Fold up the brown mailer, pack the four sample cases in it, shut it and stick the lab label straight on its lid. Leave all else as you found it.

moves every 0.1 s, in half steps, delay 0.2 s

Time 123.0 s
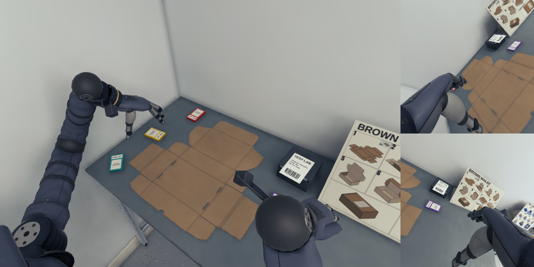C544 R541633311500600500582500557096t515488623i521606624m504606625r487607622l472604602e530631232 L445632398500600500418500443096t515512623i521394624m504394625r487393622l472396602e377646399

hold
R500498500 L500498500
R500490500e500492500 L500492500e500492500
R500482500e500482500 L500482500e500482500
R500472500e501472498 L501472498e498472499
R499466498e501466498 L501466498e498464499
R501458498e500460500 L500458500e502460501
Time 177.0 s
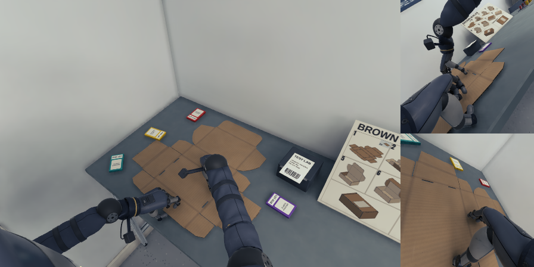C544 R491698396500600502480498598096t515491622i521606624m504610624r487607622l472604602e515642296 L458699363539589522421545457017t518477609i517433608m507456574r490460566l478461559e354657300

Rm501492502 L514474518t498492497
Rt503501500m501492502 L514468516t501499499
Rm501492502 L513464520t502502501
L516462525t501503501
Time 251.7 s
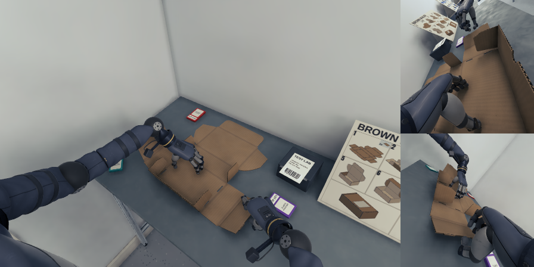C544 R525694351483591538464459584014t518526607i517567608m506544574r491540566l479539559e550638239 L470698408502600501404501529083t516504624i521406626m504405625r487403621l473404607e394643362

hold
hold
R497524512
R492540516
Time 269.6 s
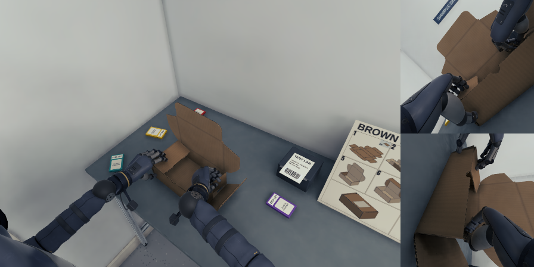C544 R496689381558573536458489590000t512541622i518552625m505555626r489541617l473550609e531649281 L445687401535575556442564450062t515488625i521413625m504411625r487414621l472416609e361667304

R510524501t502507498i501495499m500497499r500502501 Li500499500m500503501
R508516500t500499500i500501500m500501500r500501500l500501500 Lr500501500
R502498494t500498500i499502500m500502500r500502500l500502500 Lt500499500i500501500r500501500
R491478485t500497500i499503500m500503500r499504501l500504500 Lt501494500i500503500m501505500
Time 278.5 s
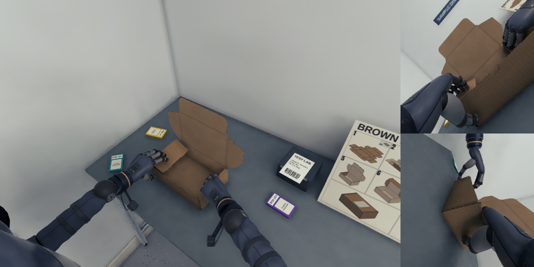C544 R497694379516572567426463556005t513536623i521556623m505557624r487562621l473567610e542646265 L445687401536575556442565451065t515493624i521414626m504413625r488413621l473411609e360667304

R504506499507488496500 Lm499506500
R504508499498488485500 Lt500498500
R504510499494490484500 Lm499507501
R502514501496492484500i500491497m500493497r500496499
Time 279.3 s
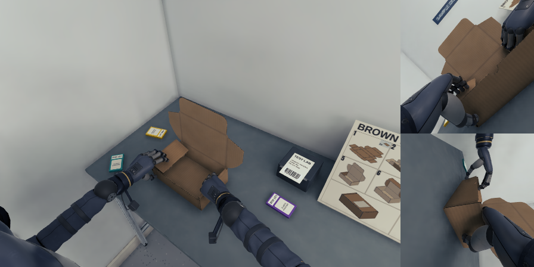C544 R498695379520576561420476556004t514540622i521558624m505559625r487562621l472565609e547638272 L446687401535575555441564450065t515493624i521414626m503413626r488413621l473411609e361667305

R502538501
R502540501 Lm501507499
hold
R504538499
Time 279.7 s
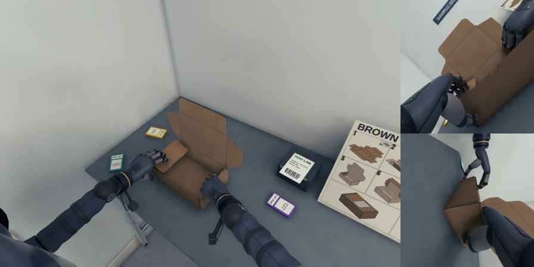C544 R498695379519575563422473556004t513539622i521556624m505559624r488561621l472565610e546640271 L445687401535575556441564450064t515493624i521414626m503413626r488413621l473411609e361667305

R504530499509496496500
R504524499
R504522499511496499500 Lt500498500
hold
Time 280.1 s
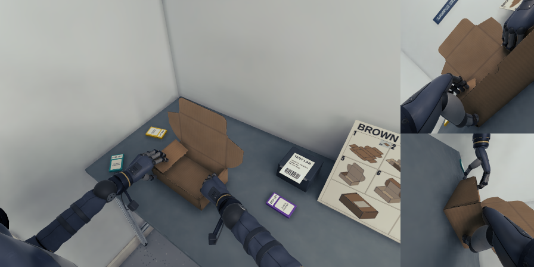C544 R498695379519575563422473556004t513539622i521557624m505559624r488561621l472566610e546640271 L445687401536575555442564450065t515493624i521414626m504413625r488413621l473411609e361667305

hold
L495486511481496503500t500499500i500503500m500504500r500504500l500504500
L490462516465492505500i500504500m500501500r500505500l500505500
L486446521461492506500m499500500r500505500l500505500
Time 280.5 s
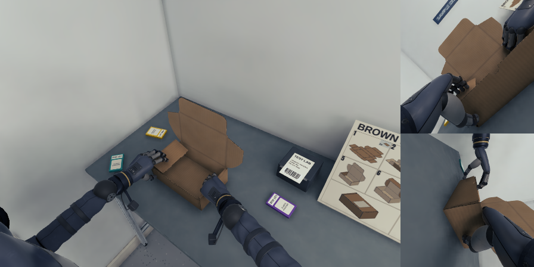C544 R498695379519575563422472556004t513539622i521557624m505559624r488561621l472566610e545641270 L445686401535578552442561447064t515493624i521415626m505414625r488414621l473412609e361667305

L482442522465492507500i500499500m499500500r500504500l500503500
L468438533473496509500t500492500i500502500m500502500
L459440545482504512500t500491500i500503500m500503500l500501500
L457458555500516508500t500491500i500505500m500504500
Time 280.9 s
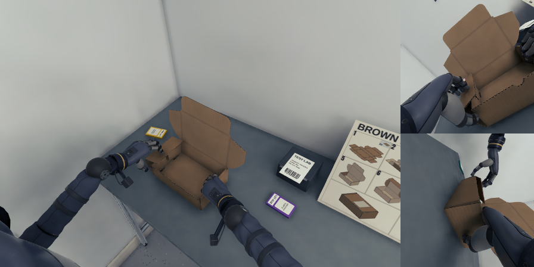C544 R498695379517574565421470554004t513540622i521557624m505559625r488561621l472565610e546640270 L440674405528590533442543431060t515491624i521416626m504415625r488420621l473418609e362666316

L462478558514528502500t500491499i500506499m500505499
L466492557521532497500t500490499i500507499m500506500e428446547
L471498554522532495500t500503500i500499500m500502500e435444543
L475508547522532495500i500497501e444444541
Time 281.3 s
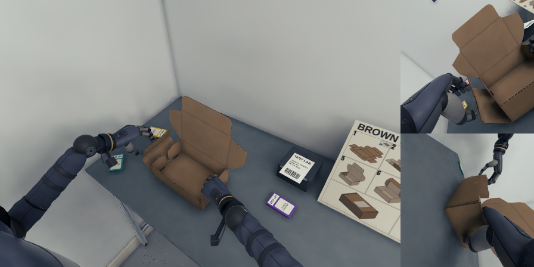C544 R498695379516574565421470554004t513540622i521557624m505559625r488561621l472565610e546640270 L432668416531589534430545445041t515479624i521424625m504421625r488420621l473418609e349656330

L480518538522532495500e458454532
L485536527522530495500e488482515
L490546514522528495500
L499534504515520498500
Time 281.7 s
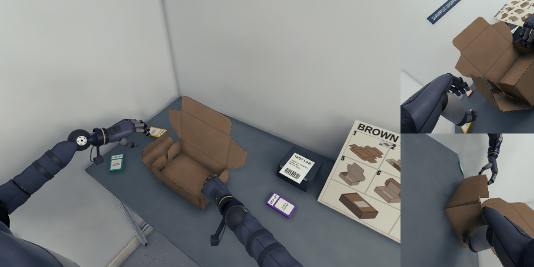C544 R498695379516574565421470554004t513540622i521557624m505559625r488561621l472565610e546640270 L427671424542582540421554470048t515485624i521421626m504421625r488420621l473418609e341647337

hold
hold
hold
hold
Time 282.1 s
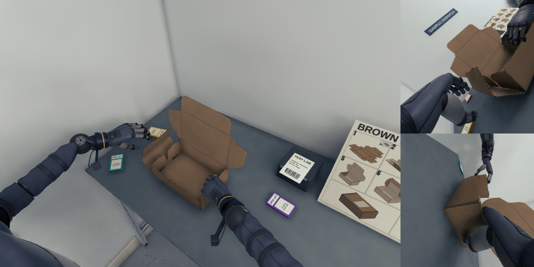C544 R498695379516574565421470554004t513540622i521557624m505559625r488561621l472565610e546640270 L427674424546579541420557481049t515485624i521421626m504421625r488420621l473418609e344650336

hold
L499502502
hold
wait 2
R499522502503502490500 L505500495
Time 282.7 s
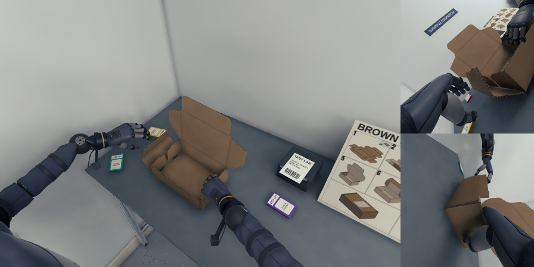C544 R498695379516574565421470554004t513540622i521557624m505559625r488561621l472565610e546640270 L427674424546579541420557481049t515485624i521421626m504421625r488420621l473418609e343650336

R499522504500502485500 L509498488499498498500
R499522504498500485500 L510496486
R499522502499500487500 L512498485500498500500
R501524502501500488500 L521506483503506503500
R502524501 L530512479505514505500
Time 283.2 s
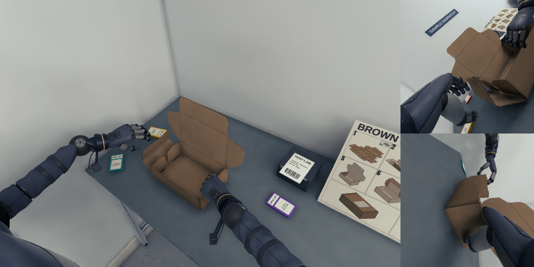C544 R498695379519576562420476555004t513540622i521558624m505559625r488562621l472565610e547638273 L429673421546578542421557480049t515485624i521421626m504421625r488420621l473418609e342649334

L534508482508524508500
L531502485511530511500
L528502487511534511500i500500499
L526508488511534511500
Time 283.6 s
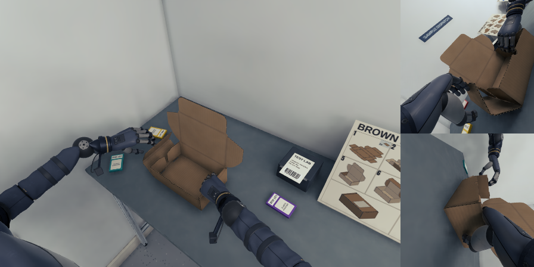C544 R498695379520576562419477555004t513540622i521558624m505559625r488562621l472565610e547637273 L435674416547578540416554493049t515485624i521421626m504421625r488420621l473418609e344650336

L527510491511534511500i500500499
L527510491510534511500
L527510491510534511500i501500500
L529512491510534511500
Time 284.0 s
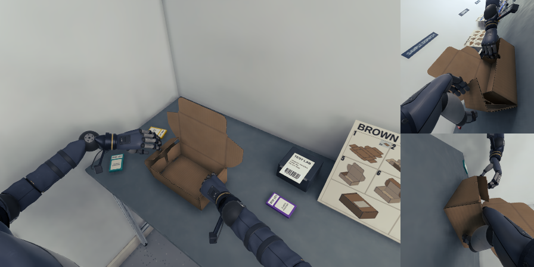C544 R498695379520576562419477555004t513540622i521558624m505559625r488562621l472565610e547637273 L440675413550579535413546519049t515485624i521421625m504421625r488420621l473418609e349649343

L532512490510534511500
L530512489510534511500i500500501
L524512496510534511500
L518514503510534511500
